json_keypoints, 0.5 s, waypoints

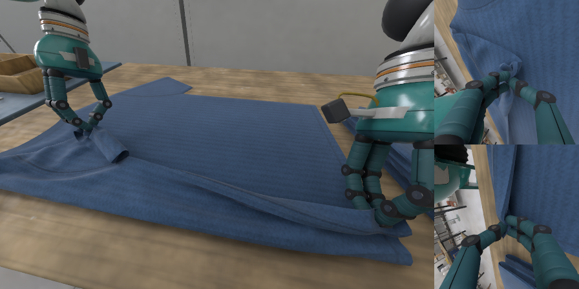R 323 -131 42, -59 -14 -79, 77 17 -61, 0, tips 0 -7 145, 12 6 146, -12 7 146. L 307 376 47, -46 -11 -88, 89 -13 -44, 0, tips 0 11 145, 12 -2 146, -12 -2 147. Base. Head 22 45. Camera 184 30 227, 66 27 -71, 37 -93 0
{"right": {"points": [394.7, -113.7, 136.9, 315.7, -132.3, 47.9, 331.2, -128.8, 35.7], "thumb": [0.0, -6.6, 145.2], "index": [11.5, 6.4, 145.9], "middle": [-11.5, 6.5, 146.2]}, "left": {"points": [362.1, 389.2, 152.6, 316.1, 375.1, 42.3, 298.3, 377.6, 51.1], "thumb": [0.0, 11.2, 145.1], "index": [11.5, -2.0, 146.0], "middle": [-11.5, -2.0, 146.7]}, "base": [0.0, 0.0, 0.000], "head": [0.384, 0.785]}

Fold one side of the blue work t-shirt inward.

{"right": {"points": [396.4, -113.6, 134.5, 317.1, -132.4, 45.9, 332.5, -129.0, 33.6], "thumb": [0.0, 14.9, 132.9], "index": [11.5, -9.7, 137.9], "middle": [-11.5, -10.7, 137.8]}, "left": {"points": [369.0, 390.4, 149.7, 323.1, 376.5, 39.2, 305.1, 379.6, 48.2], "thumb": [0.0, -10.4, 133.6], "index": [11.5, 13.4, 137.9], "middle": [-11.5, 15.2, 137.7]}, "base": [0.1, 0.1, 0.000]}
